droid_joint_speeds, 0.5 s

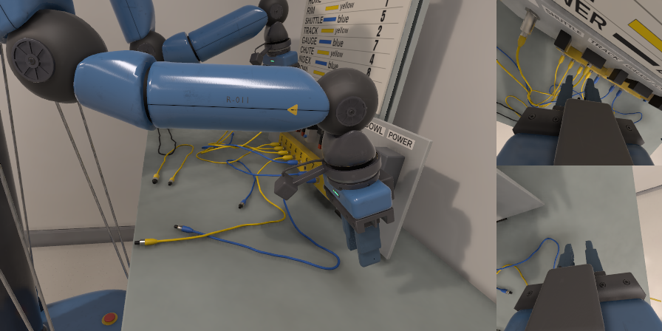R joints 3 18 77 5 -73 -12, 632 -224 104, 38 6 -92, 16 -99 0, 25. L joints 4 13 107 -9 -102 27, 560 283 229, 30 18 -94, 57 -82 2, 26. Torso joints 789. Base. Camera 430 -582 362, 6 92 -38, 99 -1 12

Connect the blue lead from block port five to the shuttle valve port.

[0.00, 0.00, 0.00, 0.00, 0.00, 0.00, 0.73, 0.51, 0.03, 0.02, 0.04, -0.15, 0.03, 0.73, 0.000, 0.000, 0.000, 0.000]
